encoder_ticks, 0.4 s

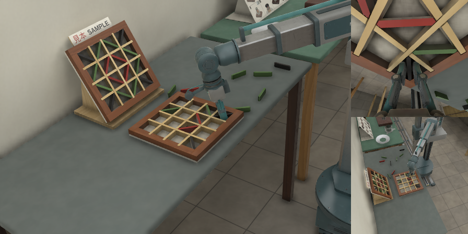R joints 43 81 104 106 0 -93 2, 503 -415 27, -15 15 -98, -71 -71 0, 16. Torso joints 646. Camera 1592 309 910, -63 -54 -56, -61 79 -9
2534,2974,104,106,2054,984,2074,16,646

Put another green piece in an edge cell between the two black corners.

2533,2991,102,104,2054,967,2075,16,646
